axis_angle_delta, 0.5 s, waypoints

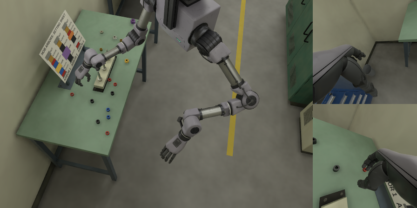R 527 -347 134, 0 0 -100, 100 0 0, 39, tips 15 20 124, 23 74 125, 5 74 125, -11 40 66, -27 37 59. L 409 432 306, 0 0 -100, -100 0 0, 96, tips 15 12 123, 26 -105 124, 5 -106 125, -16 -106 122, -40 -102 103. Base. Camera 813 755 1677, -32 -38 -87, -79 61 3

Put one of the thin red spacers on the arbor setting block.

right position: -0.1 0.0 0.0; rotation: 0.54 -0.84 -0.03 0.1; gripper: 3.9; thumb: 0.0 0.0 0.0; index: 0.0 0.0 0.0; middle: 0.0 0.0 0.0; ring: 0.0 0.0 -0.1; little: 0.0 0.0 0.0
left position: -0.1 0.0 -0.1; rotation: 0.81 0.58 0.09 0.2
base: 2.6 9.0 14.9
